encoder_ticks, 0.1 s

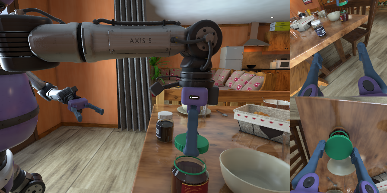R joints 69 76 -63 47 82 -92 -154, 409 -755 148, 0 0 -100, 83 56 0, 72. L joints 41 2 -82 95 -163 28 -155, 359 -256 86, 26 -91 -31, -96 -28 0, 100. Torso joints 228. Camera 119 -955 317, 60 77 -21, 79 -62 0
2839,2917,1326,2587,2980,1006,292,72,2509,2071,1115,3126,188,2366,288,100,228

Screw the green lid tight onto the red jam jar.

2828,2913,1326,2583,2984,1017,292,62,2509,2071,1115,3126,188,2366,288,100,228
